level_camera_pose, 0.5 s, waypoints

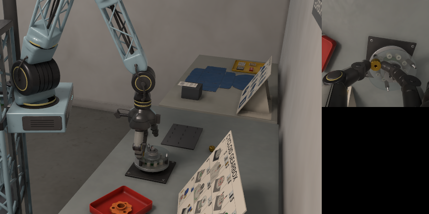R -39 689 1269, 0 100 0, 18 0 98, 19, tips 0 -21 175, 30 126 155, 0 21 179, -30 126 155. Camera 792, 2 37 93, 100 -5 0
R490672567500600500518500598019t500500500i500500500m500500500r500500500

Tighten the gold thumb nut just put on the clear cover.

R490672567500600500594500535004t500510496i500499501m500489497
